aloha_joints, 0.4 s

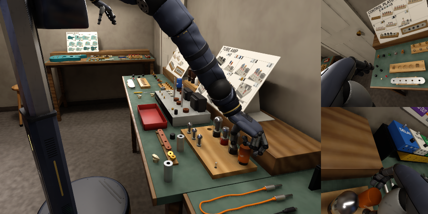R joints 6 76 -61 59 34 -23 106, 292 -748 74, 0 0 -100, 35 -94 0, 47, tips 15 16 124, 24 78 125, 6 78 125, -10 41 66, -21 39 60. L joints 33 73 -17 129 63 -84 43, 459 329 454, 0 0 -100, -100 0 0, 96, tips 15 12 123, 21 -106 124, 4 -106 125, -13 -107 122, -28 -104 102. Torso joints 930. Base. Camera -291 -955 450, 64 66 -38, 72 -69 0
[0.569, 1.280, -0.302, 2.256, 1.104, -1.475, 0.742, 1.00, 0.015, 0.012, 0.123, 0.021, -0.106, 0.124, 0.004, -0.106, 0.125, -0.013, -0.107, 0.122, -0.028, -0.104, 0.102, 0.106, 1.325, -1.061, 1.038, 0.593, -0.398, 1.852, 0.49, 0.015, 0.016, 0.124, 0.024, 0.078, 0.125, 0.006, 0.078, 0.125, -0.010, 0.041, 0.066, -0.021, 0.039, 0.060, 0.930, 0.000, 0.000, 0.000]

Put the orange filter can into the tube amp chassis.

[0.570, 1.278, -0.303, 2.256, 1.103, -1.476, 0.742, 1.00, 0.015, 0.012, 0.123, 0.021, -0.106, 0.124, 0.004, -0.106, 0.125, -0.013, -0.107, 0.122, -0.028, -0.104, 0.102, 0.106, 1.324, -1.059, 1.039, 0.590, -0.401, 1.854, 0.40, 0.015, 0.021, 0.124, 0.024, 0.073, 0.125, 0.006, 0.073, 0.125, -0.010, 0.041, 0.066, -0.021, 0.039, 0.060, 0.930, 0.000, 0.000, 0.000]
